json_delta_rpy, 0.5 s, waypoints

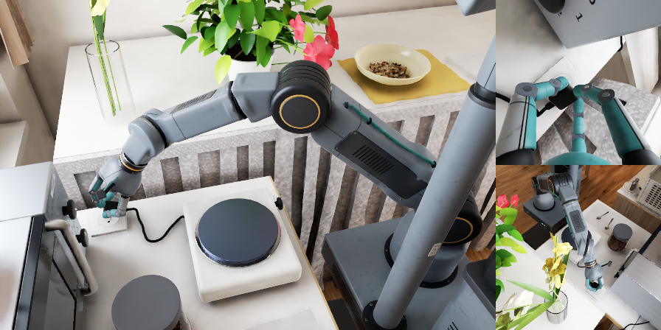R 335 703 66, 10 59 -80, 87 33 36, 20, tips 0 -27 146, 0 -1 143, -22 13 146. Camera -365 535 767, 71 -19 -67, -26 -97 0

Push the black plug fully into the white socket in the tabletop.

{"arm": {"position": {"x": 0.0, "y": 1.5, "z": -5.7}, "rotation": {"roll": 0.2, "pitch": -0.1, "yaw": -0.1}, "grip": 0.03, "thumb": {"thumb_x": 0.0, "thumb_y": 15.8, "thumb_z": -6.8}, "index": {"index_x": -1.9, "index_y": -0.9, "index_z": -1.0}, "middle": {"middle_x": 15.5, "middle_y": -19.4, "middle_z": -11.1}}}
